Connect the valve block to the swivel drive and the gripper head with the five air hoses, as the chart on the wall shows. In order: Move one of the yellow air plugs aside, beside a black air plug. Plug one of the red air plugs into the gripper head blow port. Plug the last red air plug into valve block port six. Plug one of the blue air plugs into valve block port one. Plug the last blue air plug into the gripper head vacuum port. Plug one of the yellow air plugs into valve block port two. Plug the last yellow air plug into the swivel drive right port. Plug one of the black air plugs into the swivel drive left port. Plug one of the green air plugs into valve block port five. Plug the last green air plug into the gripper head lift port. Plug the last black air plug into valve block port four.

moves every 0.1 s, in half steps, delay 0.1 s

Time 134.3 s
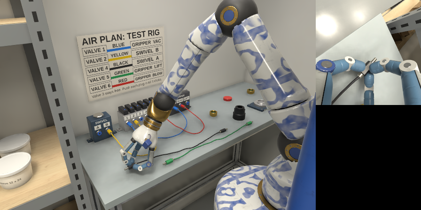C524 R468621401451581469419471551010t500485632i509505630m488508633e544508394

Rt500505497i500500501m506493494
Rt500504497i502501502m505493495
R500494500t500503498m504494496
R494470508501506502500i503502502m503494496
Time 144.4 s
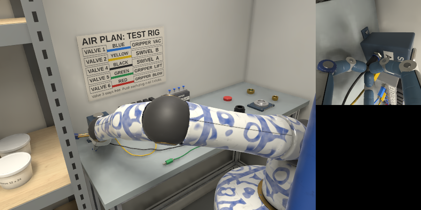C524 R432620446473558577540434564009t500487632i509505630m489508633e500550345

Rt500491500i509505501m492504500
Ri508505502
hold
Ri503502501m498501500
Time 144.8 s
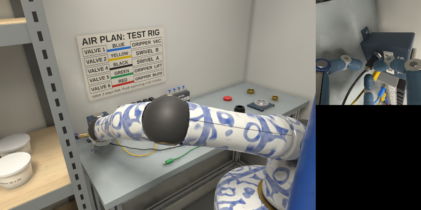C524 R432620446473558577540434564026t500478632i517510631m482511632e500550345

hold
hold
R500498497
R502494496
R502488490496502498500
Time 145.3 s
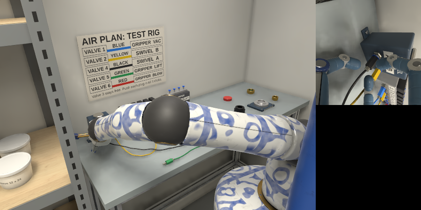C524 R432620446473558577540434564031t500477632i520512632m480512633e500550345

R503480485490504495500
R503468476479508491500
R510462468470508489500
R534462463468498490500
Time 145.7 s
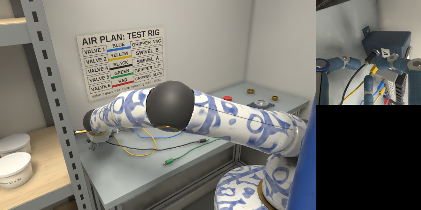C524 R433615442478566572539438568031t500477632i520512632m480512633e502543347

R563472463474486491500
R581484468479470494500
R586496477485456497500
R584502484487448503500
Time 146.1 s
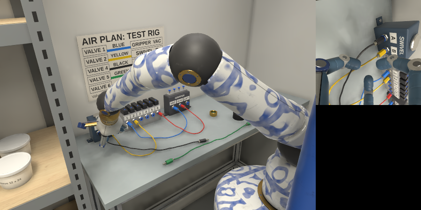C524 R446611434473578557525449582031t500477632i520512632m480512633e514523353

R576504485488448505500
R562502487490454503500
R551498489491460502500
R545498488491462502500
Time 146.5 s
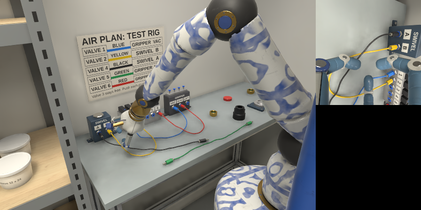C524 R460611431455580539496455589031t500477632i520512632m480512633e533506370

R542500491493466504500
R540500492493466504500
R539500490491466502500
R542500493490464501500
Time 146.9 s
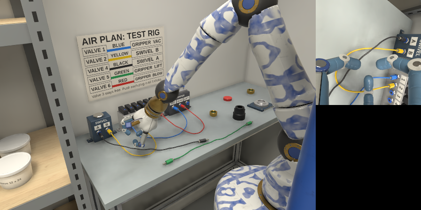C524 R469612429446581524475458587031t500477632i520512632m480512633e551502388

R546500492490460501500
R553498492488456502500
R560498491488452502500
R569500489488448502500
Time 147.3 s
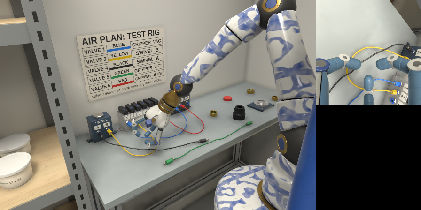C524 R479612427443582502451463579031t500477632i520512632m480512633e573507407

R578500489487446500500
R585502486489448499500
R595508482490454498500
R591516478492464496500
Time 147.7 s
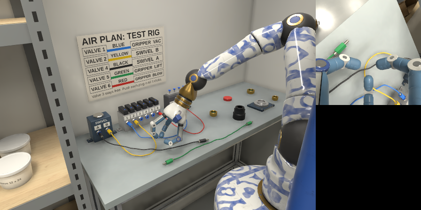C524 R496612423447582477425468558031t500477632i520512632m480512633e597522421

R557530475495480497500
R525538476
R507526486
hold
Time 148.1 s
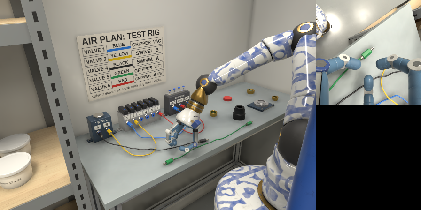C524 R507618419452582468418471549031t500477632i520512632m480512633e607528423

hold
hold
R485518492498498501500
R472534482
R469542479
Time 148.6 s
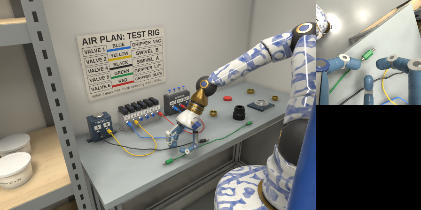C524 R506620418452581467418471549031t500477632i520512632m480512633e606529424

R476538481
R485532489
R492526494
R497514497
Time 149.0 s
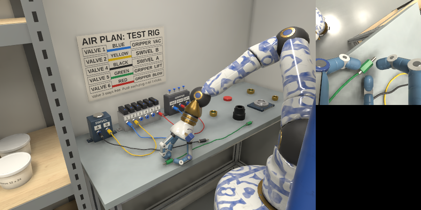C524 R500628414452581467418471549031t500477632i520512632m480512633e599532429

Rt500499501
hold
Rt500498502m499498501
Rt500502501i498499500m501497500
